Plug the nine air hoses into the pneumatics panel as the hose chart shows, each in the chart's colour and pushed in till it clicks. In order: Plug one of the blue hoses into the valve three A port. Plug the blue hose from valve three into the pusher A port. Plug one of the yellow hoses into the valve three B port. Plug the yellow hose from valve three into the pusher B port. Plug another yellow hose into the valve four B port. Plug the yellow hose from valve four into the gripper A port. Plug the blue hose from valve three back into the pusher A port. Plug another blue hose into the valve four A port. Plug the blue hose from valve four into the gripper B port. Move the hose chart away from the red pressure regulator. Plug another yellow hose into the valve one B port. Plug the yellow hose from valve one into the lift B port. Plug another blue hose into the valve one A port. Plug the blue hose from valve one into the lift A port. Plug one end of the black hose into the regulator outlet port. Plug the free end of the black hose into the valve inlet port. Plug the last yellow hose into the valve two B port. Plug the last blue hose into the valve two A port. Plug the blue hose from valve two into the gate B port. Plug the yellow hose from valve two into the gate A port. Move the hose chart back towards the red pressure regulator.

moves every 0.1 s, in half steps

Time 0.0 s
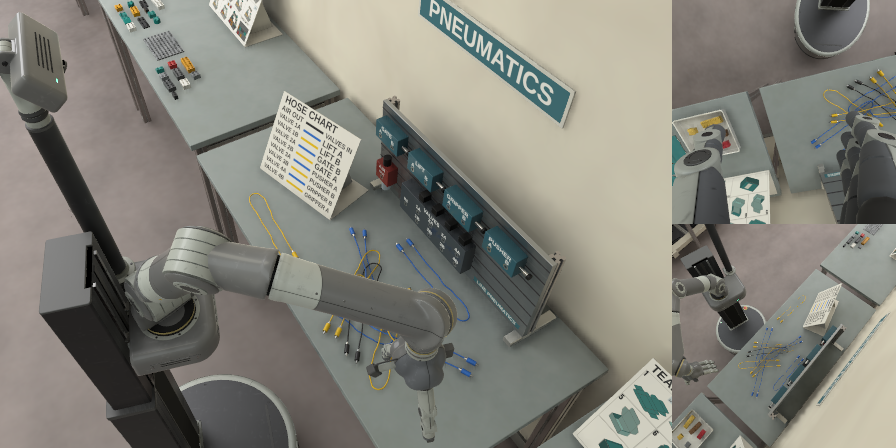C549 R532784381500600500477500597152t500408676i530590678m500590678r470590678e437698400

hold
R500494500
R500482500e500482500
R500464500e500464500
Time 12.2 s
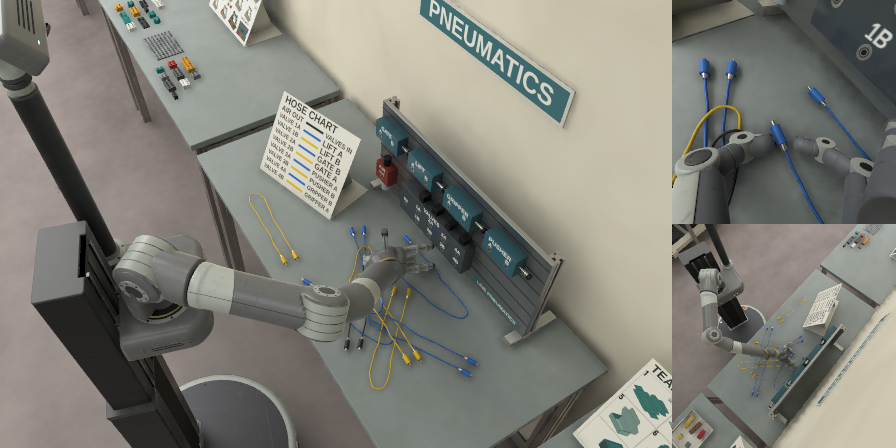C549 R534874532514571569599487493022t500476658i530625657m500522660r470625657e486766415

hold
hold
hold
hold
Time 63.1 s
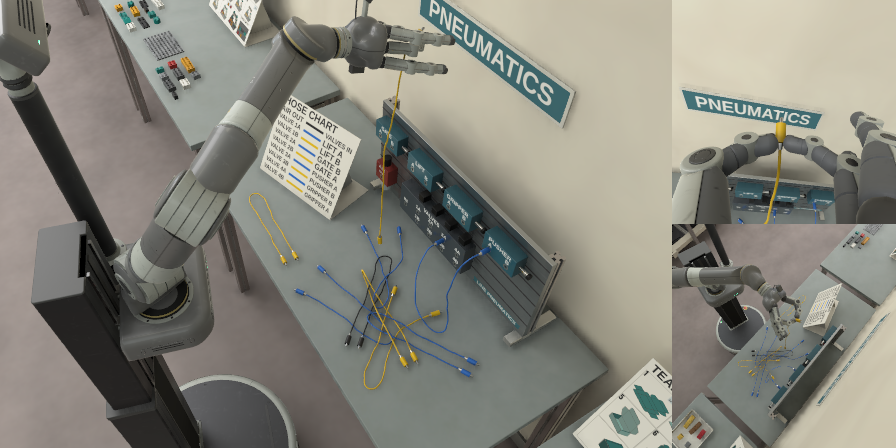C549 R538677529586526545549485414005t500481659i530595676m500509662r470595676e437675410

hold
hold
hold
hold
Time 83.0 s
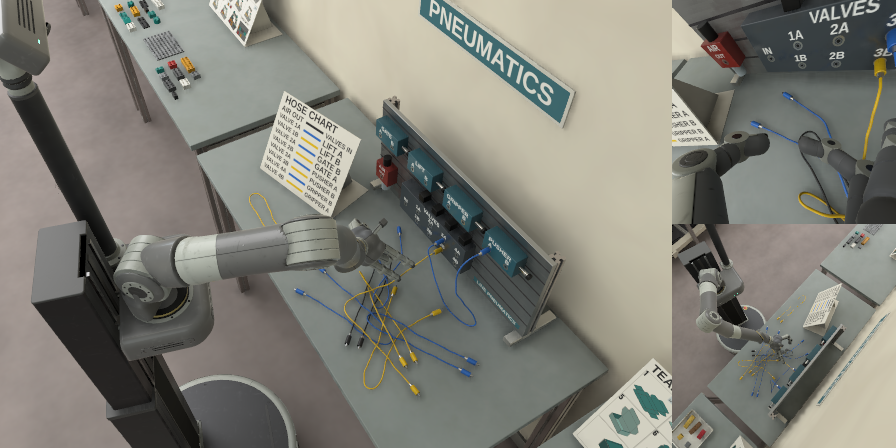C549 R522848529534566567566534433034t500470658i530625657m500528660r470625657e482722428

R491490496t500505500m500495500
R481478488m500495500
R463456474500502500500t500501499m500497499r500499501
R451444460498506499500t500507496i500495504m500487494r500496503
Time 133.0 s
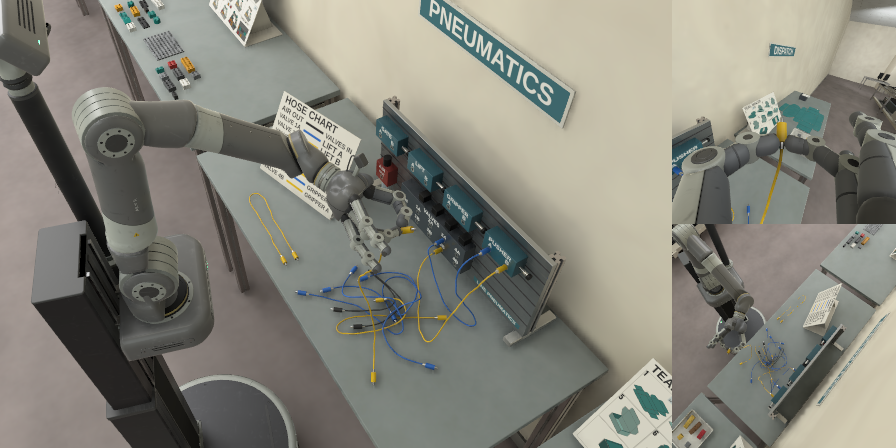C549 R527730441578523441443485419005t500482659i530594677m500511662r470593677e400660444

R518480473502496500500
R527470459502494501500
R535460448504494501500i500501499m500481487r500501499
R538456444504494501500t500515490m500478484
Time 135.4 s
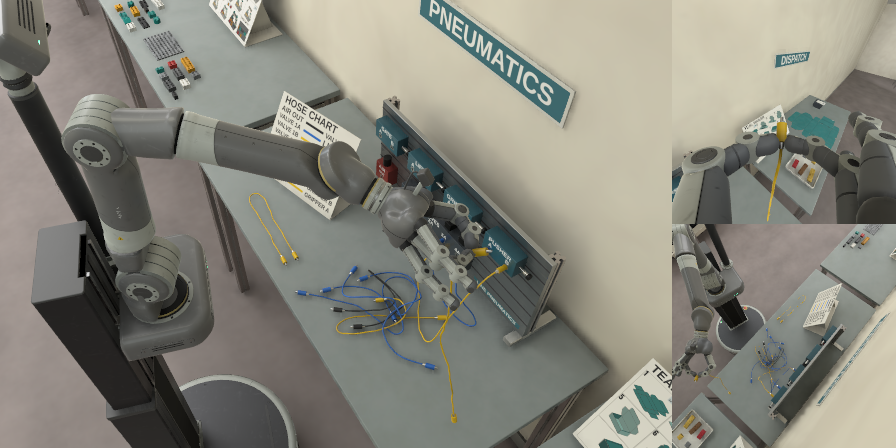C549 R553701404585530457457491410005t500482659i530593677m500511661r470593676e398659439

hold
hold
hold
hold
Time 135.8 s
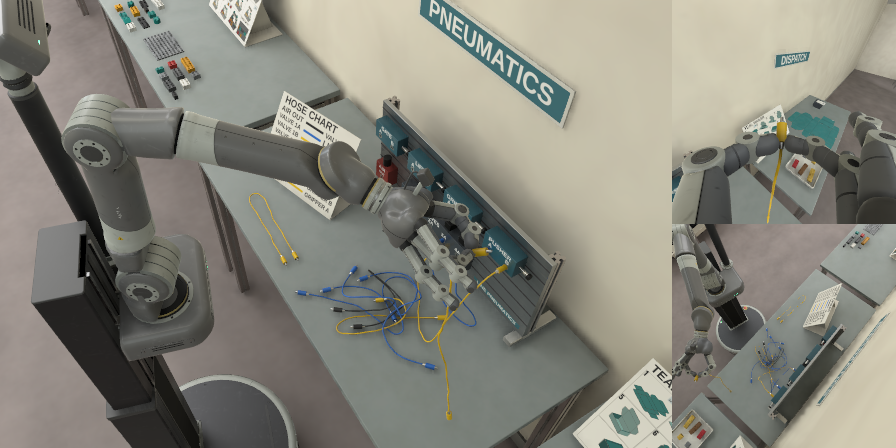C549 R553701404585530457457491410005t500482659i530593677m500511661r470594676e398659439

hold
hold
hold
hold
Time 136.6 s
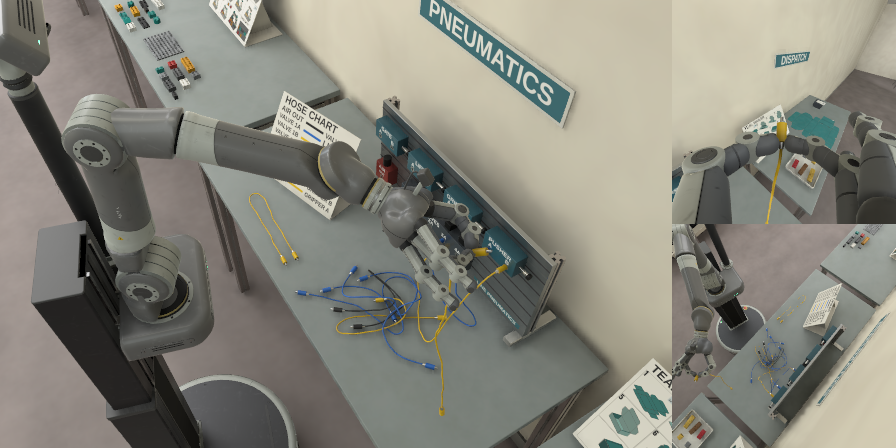C549 R553701404585530457457491410005t500482659i530593677m500511661r470594676e398659439

hold
hold
hold
hold
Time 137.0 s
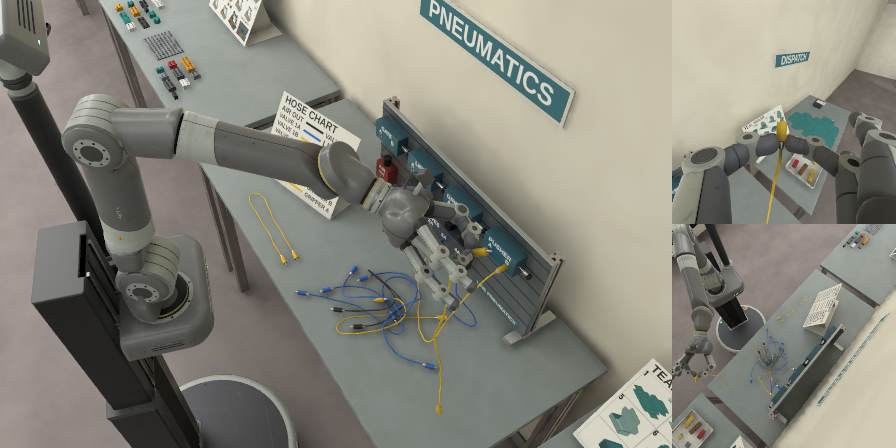C549 R553701404585530457457491410005t500482659i530593677m500511661r470594676e398659439

hold
hold
hold
hold
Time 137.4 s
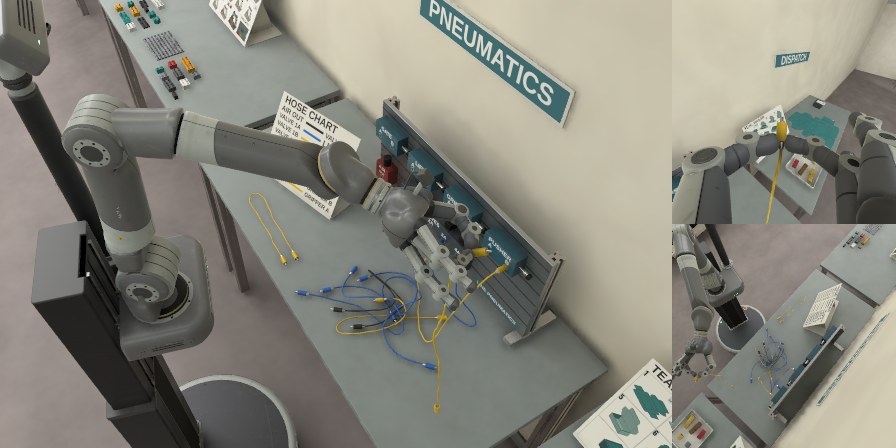C549 R553701404585530457457491410005t500482659i530593677m500511661r470594676e398659439

hold
hold
hold
hold
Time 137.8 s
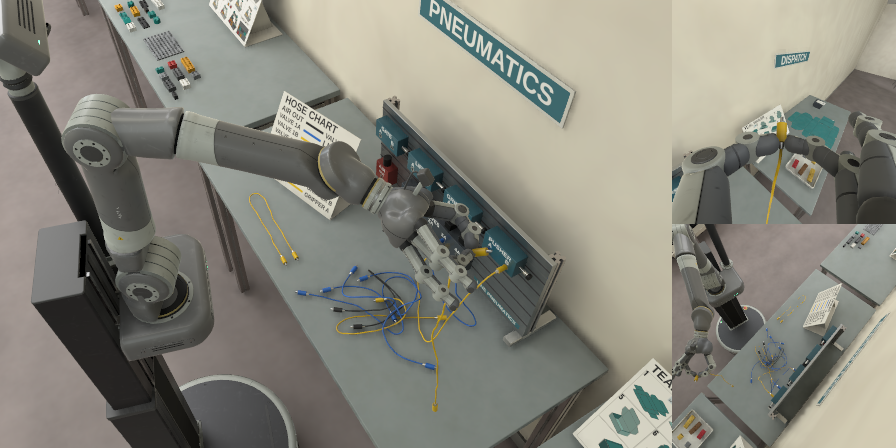C549 R553701404585530457457491410005t500482659i530593677m500511661r470594676e398659439

hold
hold
hold
hold
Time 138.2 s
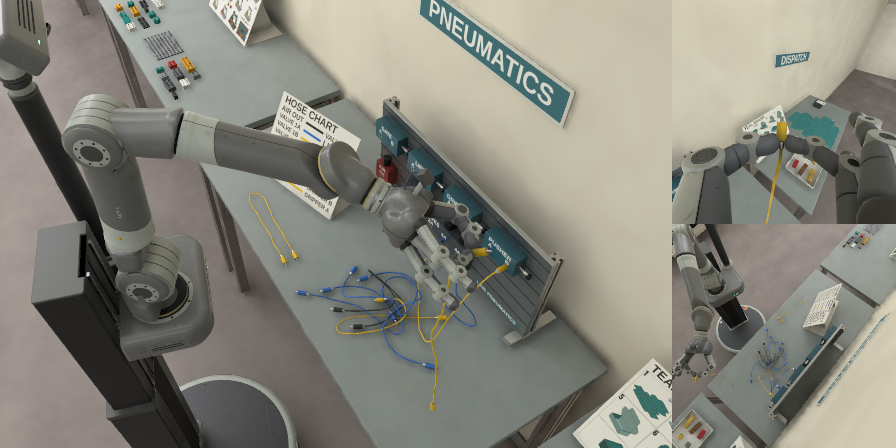C549 R553701404585530457457491410005t500482659i530593677m500511661r470594676e398659439

hold
hold
hold
hold
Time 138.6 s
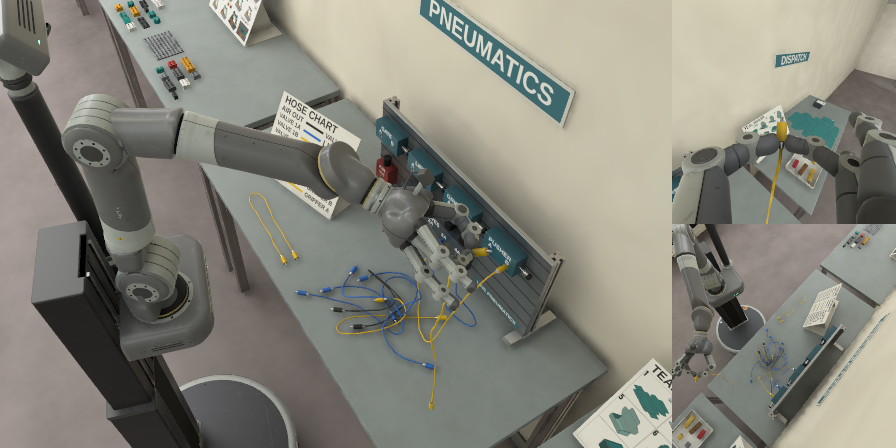C549 R553701404585530457457491410005t500482659i530593677m500511661r470594676e398659439

hold
hold
hold
hold
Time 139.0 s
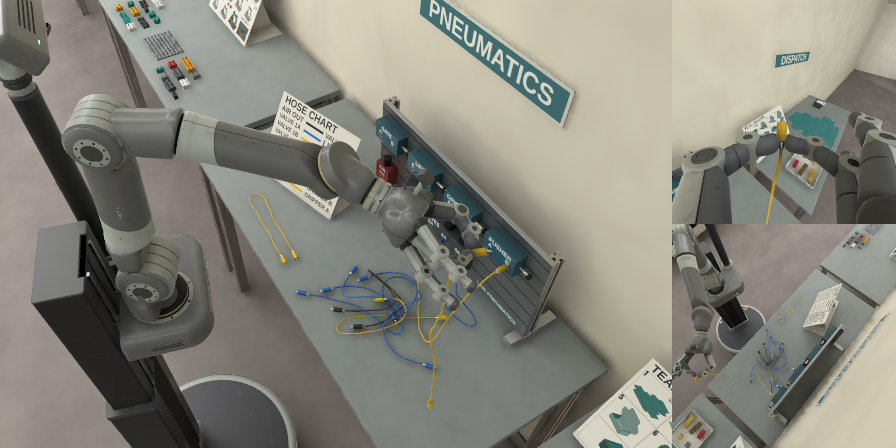C549 R553701404585530457457491410005t500482659i530593677m500511661r470594676e398659439

hold
hold
hold
hold
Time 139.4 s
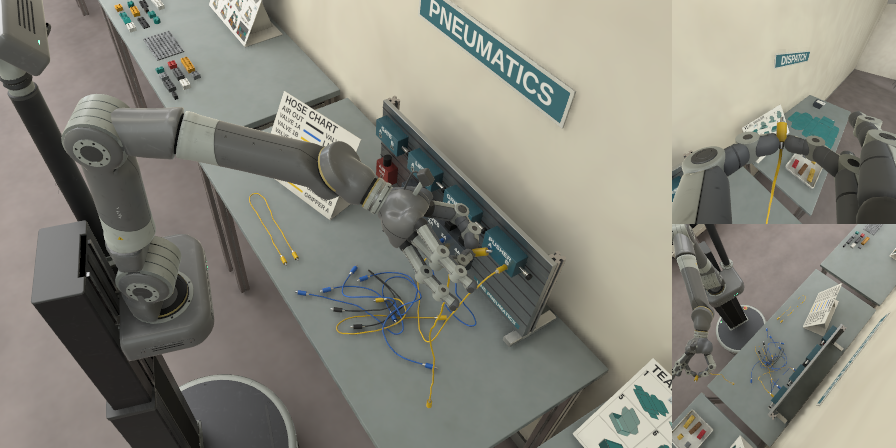C549 R553701404585530457457491410005t500482659i530593677m500511661r470594676e398659439

hold
hold
hold
hold
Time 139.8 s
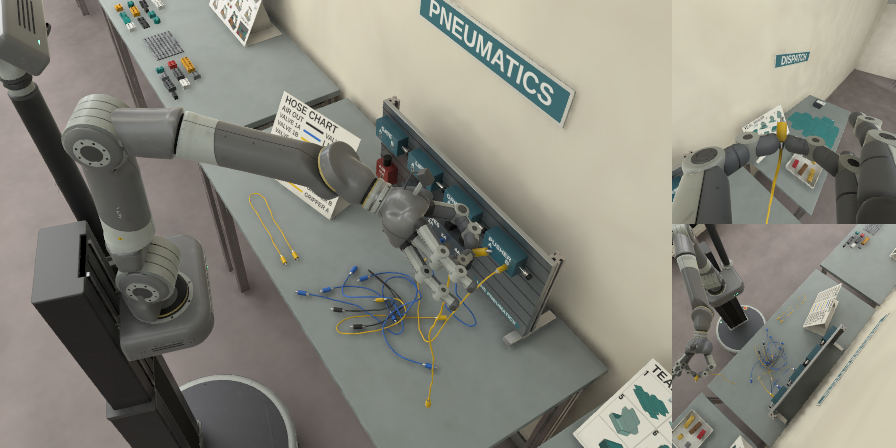C549 R553701404585530457457491410005t500482659i530593677m500511661r470594676e398659439

hold
hold
hold
hold
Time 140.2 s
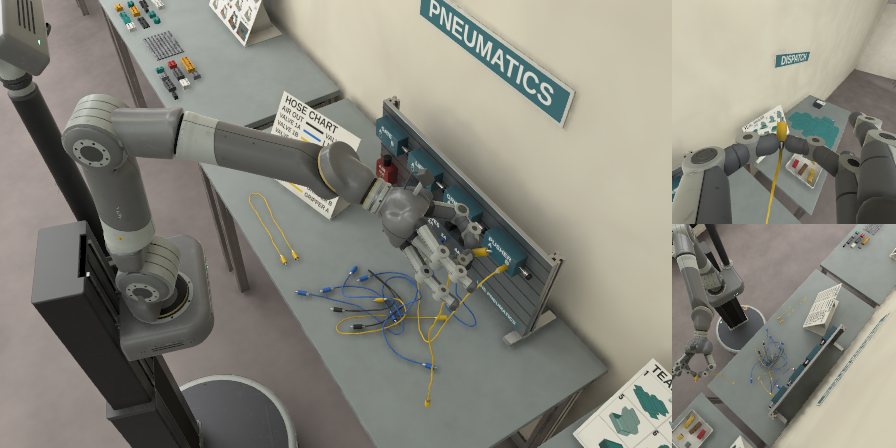C549 R553701404585530457457491410005t500482659i530593677m500511661r470594676e398659439

hold
hold
hold
hold
R496512501502498501500
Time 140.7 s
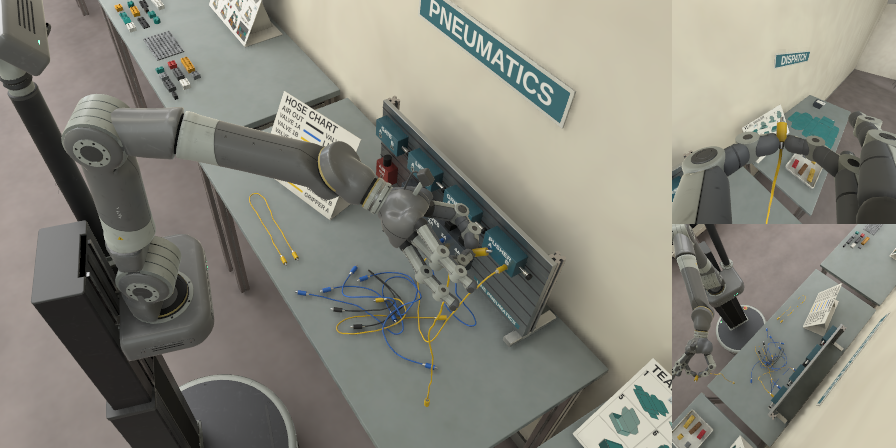C549 R553701404585530457457491410005t500482659i530593677m500511661r470594676e398659439

R489530505505496505500
R475548508506496507500
R462560513506498509500
R445560521505508503500
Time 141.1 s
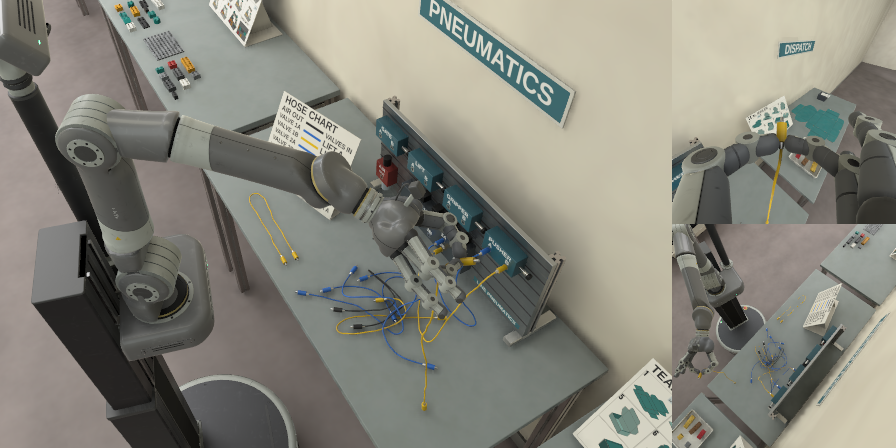C549 R549709406585535460460493409005t500482659i530593677m500511661r470594676e395659439

R435554528503520497500t500514491i500501499m500479485r500501500
R429546531501526494500t500512492m500481487
R428544536501528494500t500515491m500478484
R433548545505526497500t500517489m500475481
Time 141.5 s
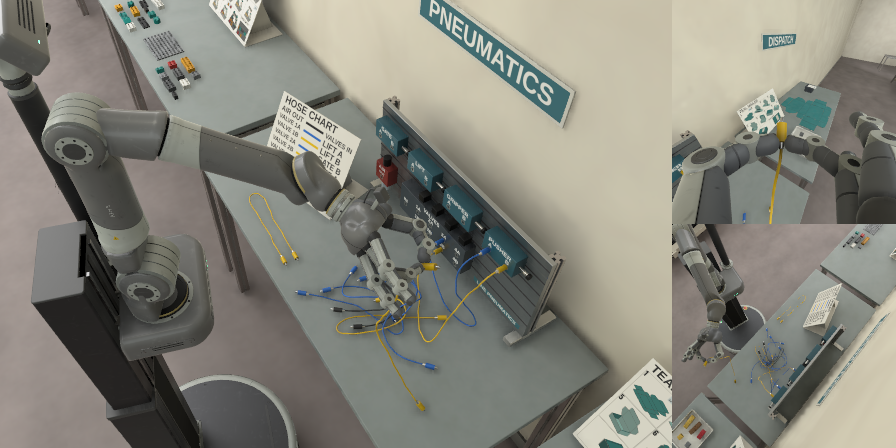C549 R532722413578533447445497417005t500482659i530594676m500511661r470595676e388659440

R437554556508520500500t500519487m500472478
R447558570512510505500t500521486m500469475
R453564579515504511500t500522484m500467472
R461568587518496516500
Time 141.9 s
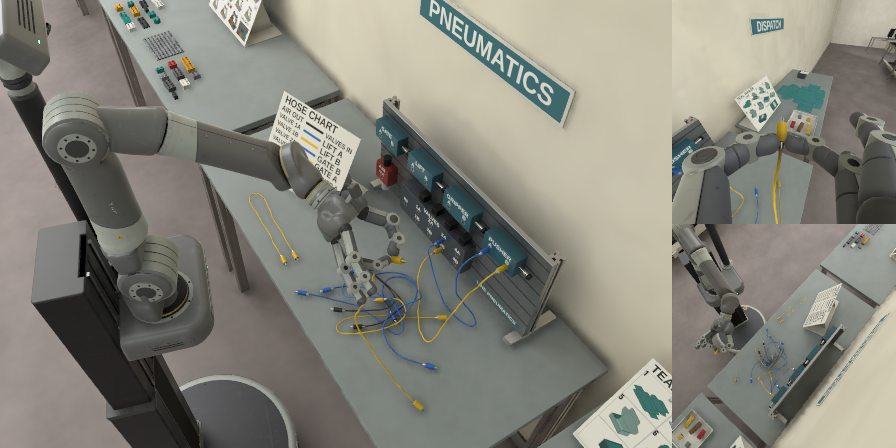C549 R520735428572540444438502422005t500482659i530594676m500511661r470595676e387659441

R471572593521488518500
R481578595520480516500
R489582593517476512500
R499586591513470509500
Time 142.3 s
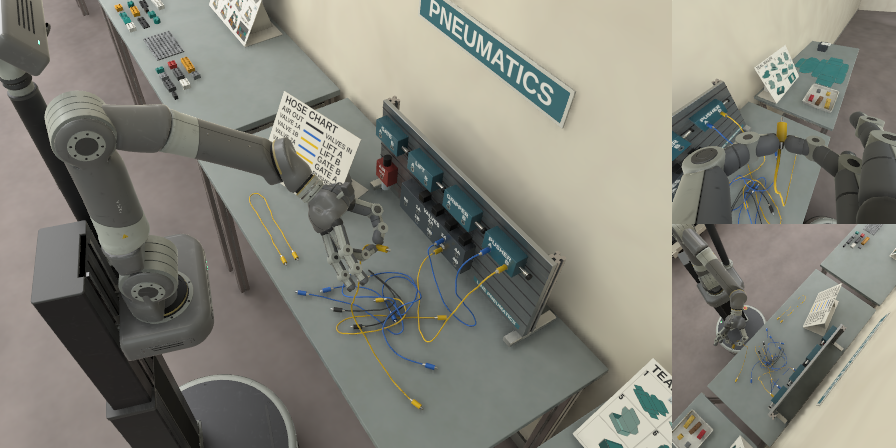C549 R515752449574554460448507415005t500482659i530594676m500511661r470595676e390659442

R508588586510466506500
R517584578507464503500
R523578573504464499500
R542560556490470492500
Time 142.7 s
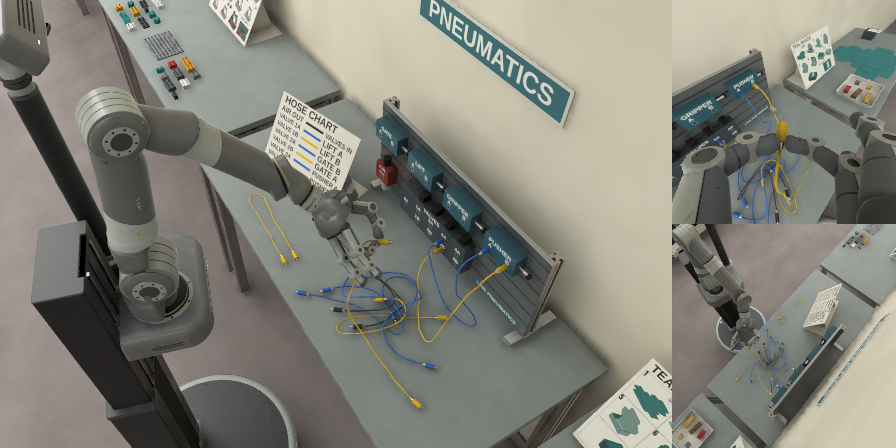C549 R519770466580557482471510405005t500482659i530594676m500511661r470595676e404660445

R573532538473478482500
R580540524477480483500e622532518
R561574514496476491500e615538501
R533594509513472501500e599540485
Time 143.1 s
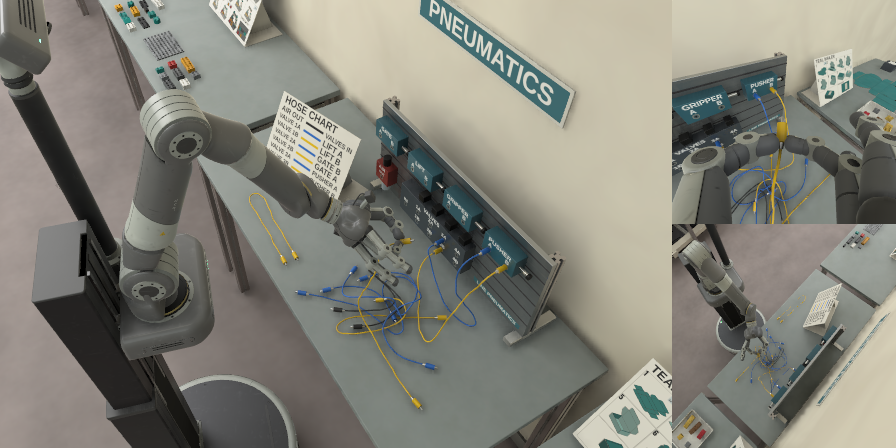C549 R533782473588547489488499401005t500482659i530594676m500511661r470595676e429667448

R510602514521470509500e581538470
R498602519523468517500e576540455
R499600521520466522500
R503596520516464523500
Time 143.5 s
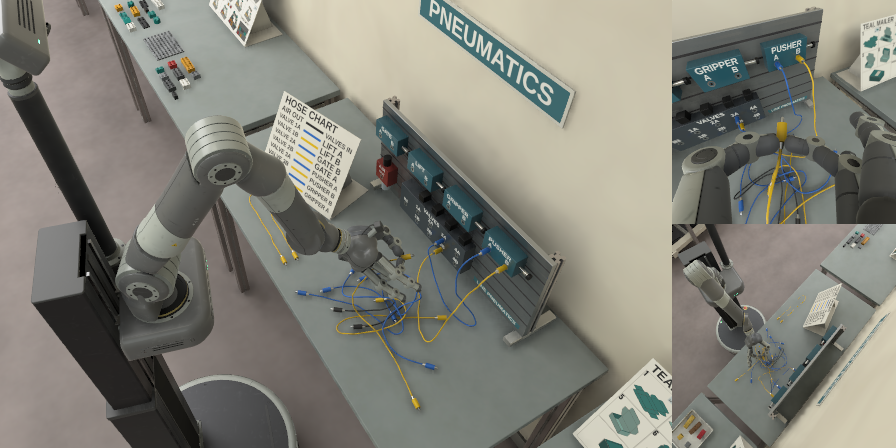C549 R534804478581556516510514401005t500482659i530594676m500511661r470595676e446676440

R507594521512462524500
R510592524506458527500
R514592525503458528500
R529596528499464523500
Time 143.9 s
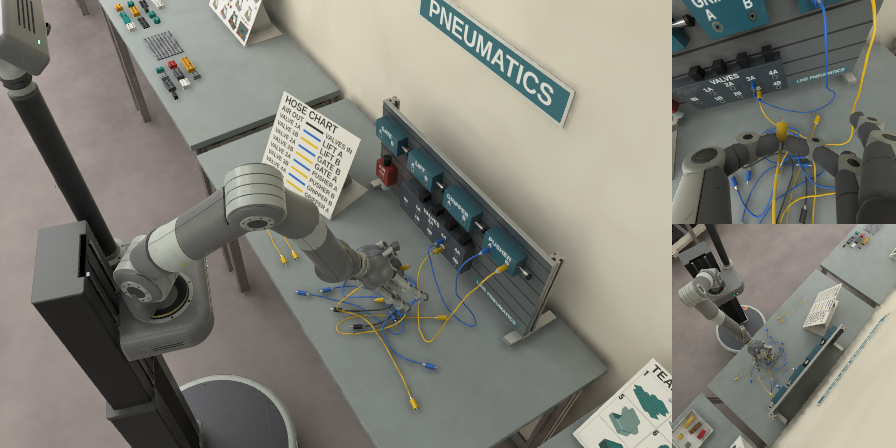C549 R536825484560569540534523409005t500482659i530594676m500511661r470595676e462690425

R547598534500470518500
R563596539499480513500
R573590540
R577574546
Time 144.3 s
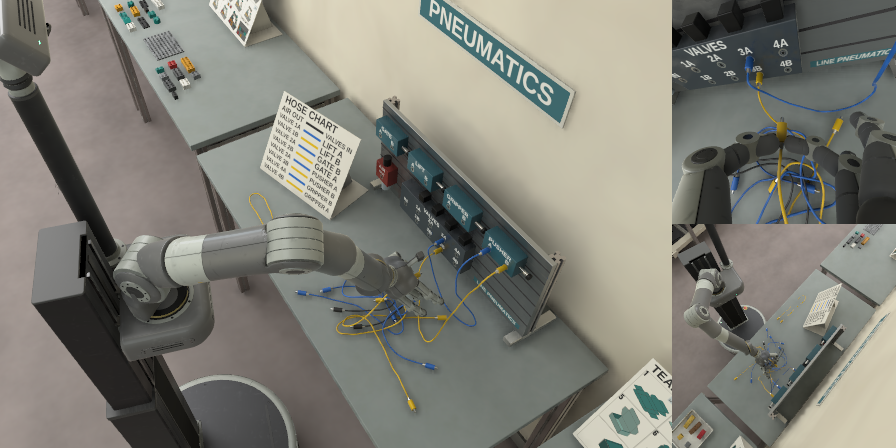C549 R548847492547574548545526415005t500482659i530594676m500511661r470595676e477714419

R577554546500500500500
R573530538
R566512534
R552500527
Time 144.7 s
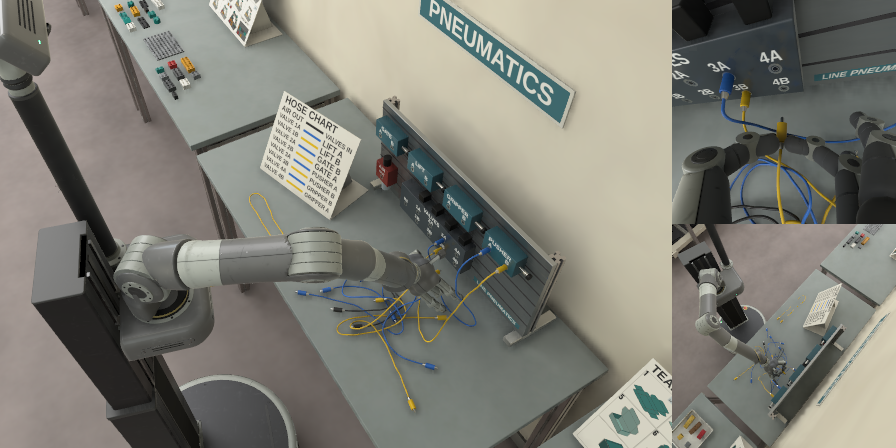C549 R564855502546575548545527415005t500482659i530594676m500511661r470595676e484728425

R535498518
R519498510t500521485m500469475r500499500
R507500503t500520487i500496502m500471479r500496502
Rt500517490i500492503m500476484r500492503
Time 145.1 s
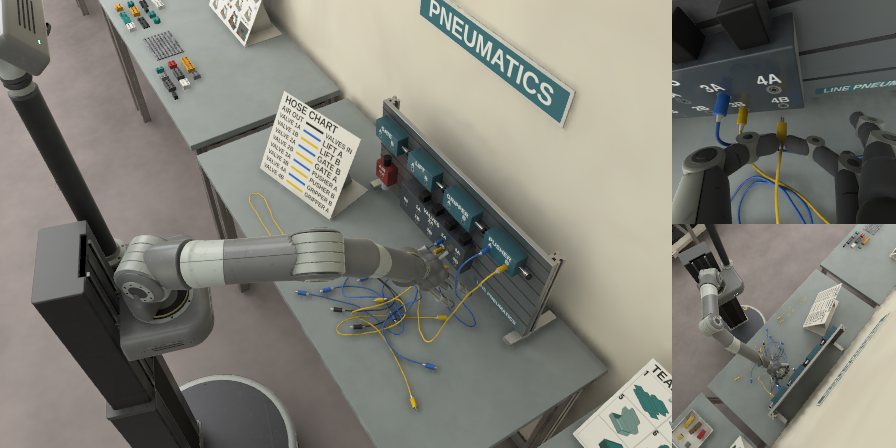C549 R569855504547575548545526415005t500482659i530594676m500511661r470593677e485731427

Rt500513492i500494502m500481488r500494502
Ri500499500r500499500
Ri500504499r500504499
hold
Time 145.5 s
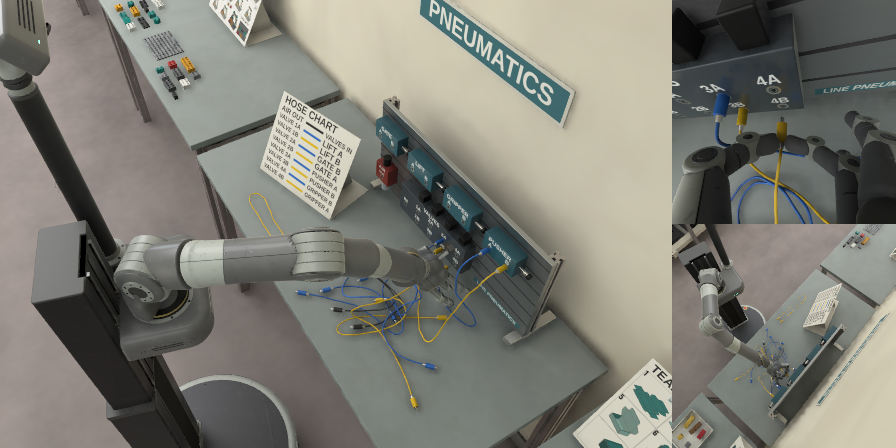C549 R569855504547574548545526415005t500482659i530590678m500511661r470590678e485731427

R502500501i500504499r500504499
R509500504500498498500
R516500506501496498500
R518500508
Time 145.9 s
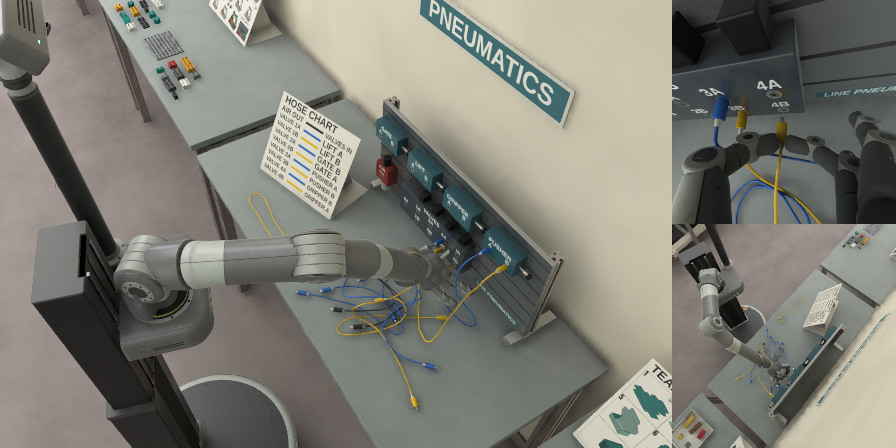C549 R571855505547574549547526416005t500482659i530594677m500511661r470593677e486733427

R516500506500498500500
R512498507
R509498504501500498500
R507500504507504488500t500515491i500501499m500478486r500501499
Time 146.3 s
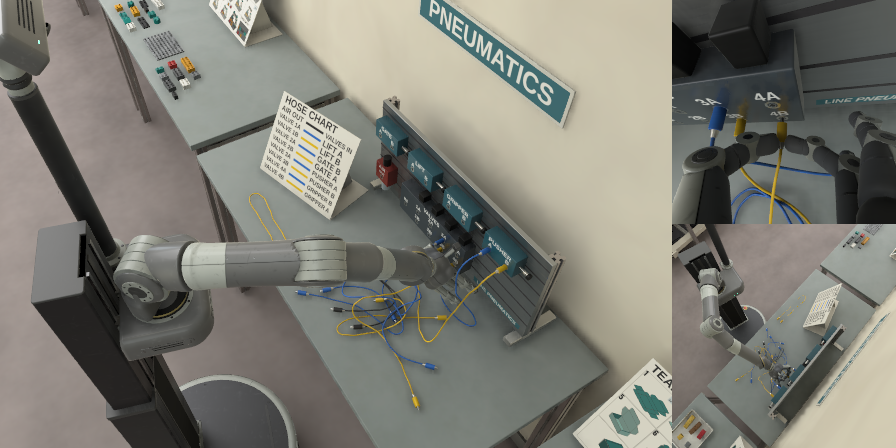C549 R573855506547573549548526416005t500482659i530594677m500511661r470593677e486736426

R505502503511508479500t500517489m500475483e500502502
R502502501514508474500t500519488m500472480e502510501
R502500501514506474500t500521486m500469477
R502500501515508476500t500523484m500466473
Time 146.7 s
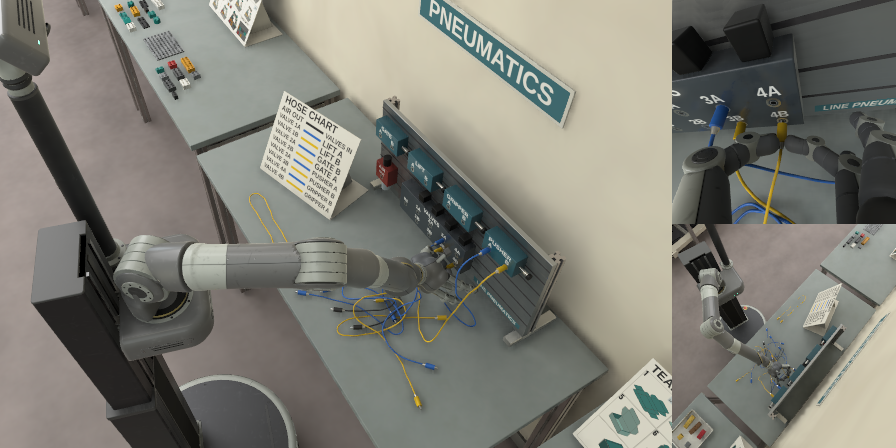C549 R573855507561559553548526416005t500482659i530594676m500511661r470594676e487738426

R504498501515508476500t500524483m500465472
R502500501515508476500
R504500501515508476500
R504500501514508474500
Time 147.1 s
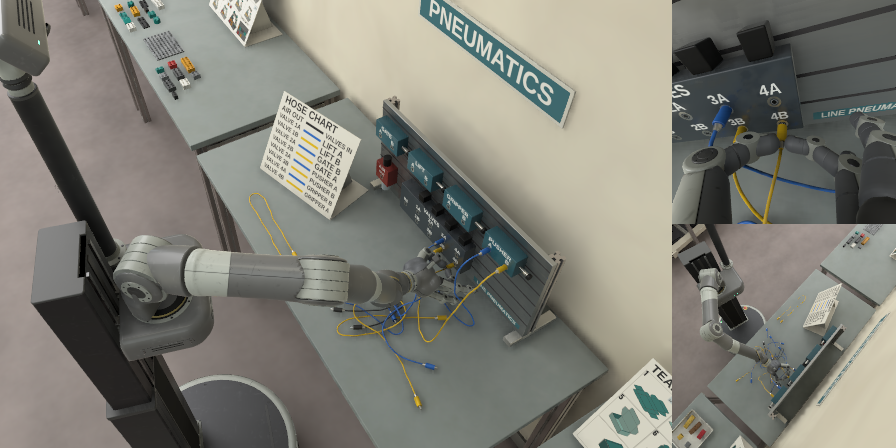C549 R573855507573542554548526416005t500482659i530594676m500511661r470594676e487747421

R507500503512506474500
R509500504510506481500
R514498505507504488500
R516498508504502493500
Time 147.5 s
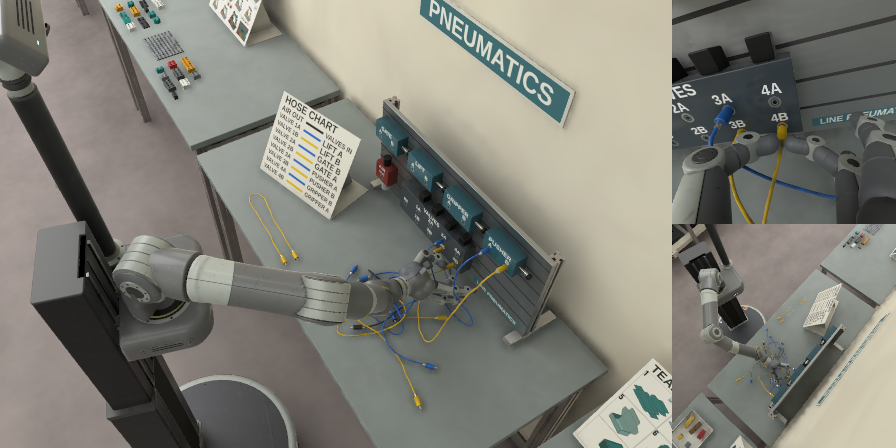C549 R573855507579528554548526416005t500482659i530594676m500511661r470594676e487757418

R521496509e505506511
R523496509e506498517
R521498509e505500513
hold
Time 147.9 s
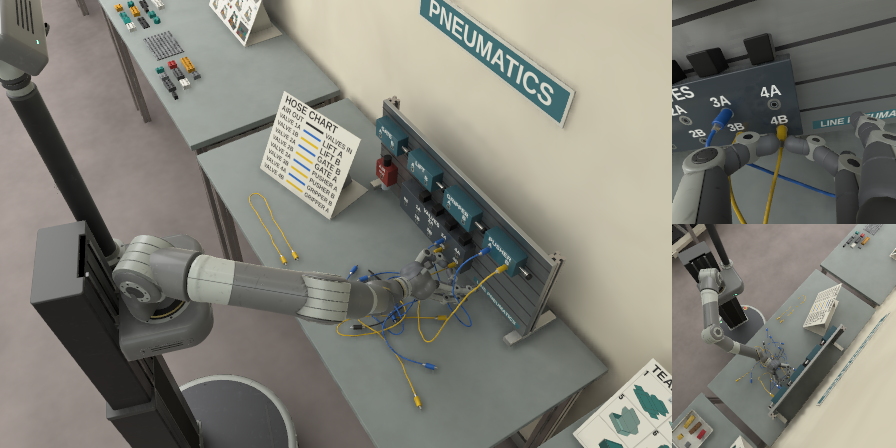C549 R575855507580527554548526416005t500482659i530594676m500511661r470594676e487758419

R518496508
hold
hold
R514496507t500521486i500503499m500469476r500503499
R512496505t500509492i500513493m500486488r500514493
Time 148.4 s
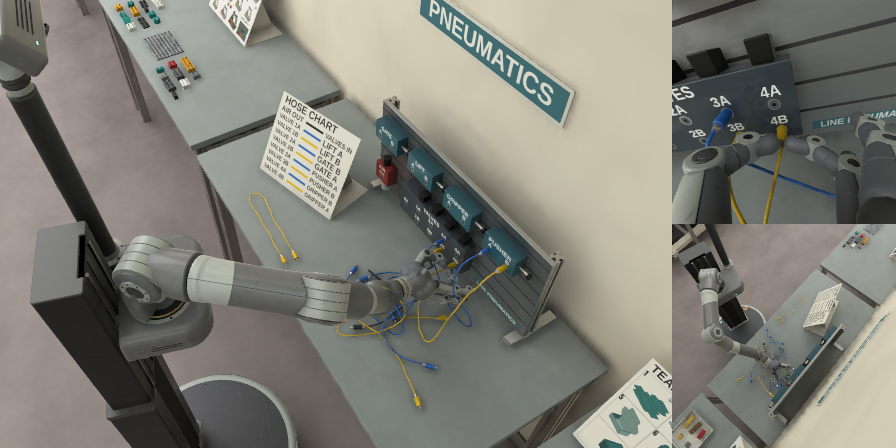C549 R575855507580527554548526416005t500482659i530595676m500511661r470595676e487758419

R507496503t500494499i500524485m500508497r500526484
R500494498t500488499m500517499r500522486
R487486487t500486500i500515490m500519500r500516489
R472478478t500487501i500508494m500513502r500509493
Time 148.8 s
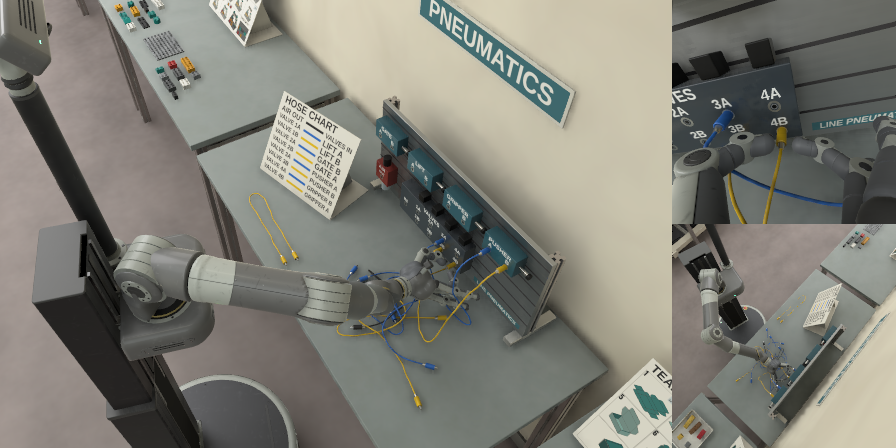C549 R574853506580526554548526416026t500474658i530618662m500524659r470620661e487756418

R455472467497500505500t500490500i500506496m500504501
R439468459496498509500t500498500i500505496r500502498
R422464451493494512500t500502500
R411458445492494516500e470398462
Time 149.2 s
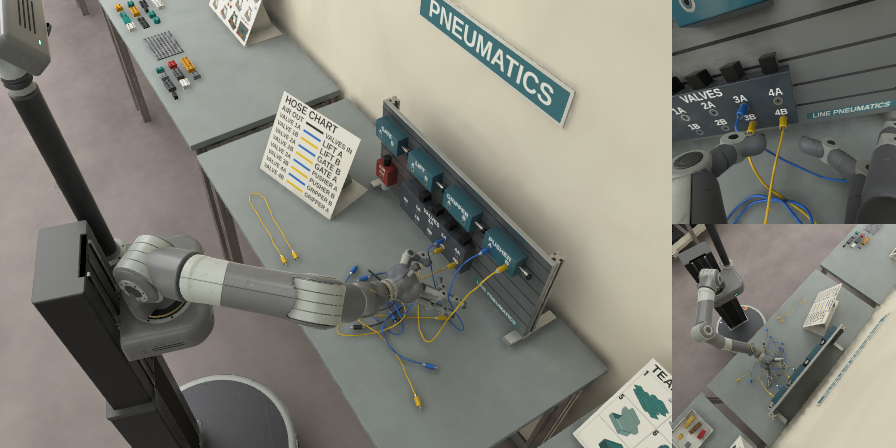C549 R561846497577533554548526416037t500467658i530624658m500528660r470623659e483743408

R410444443493500512500i500502498r500503498
R422436447493508506500
R448460445493522504500r500502498
R474492441491538504500i500504496
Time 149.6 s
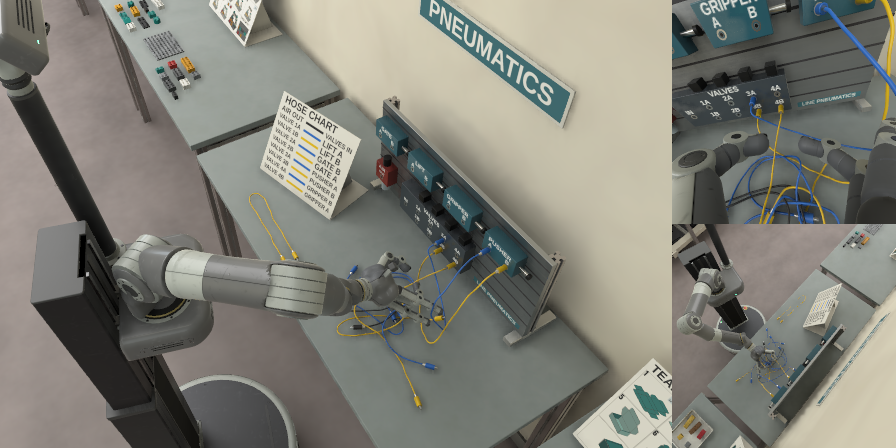C549 R544835485579541546539524411035t500470658i530623659m500528660r470625657e476723402

R488514439489546505500e507496523
R494526440487550507500i500505495
R497530437486556510500i500506494
R498534433486560511500i500508492
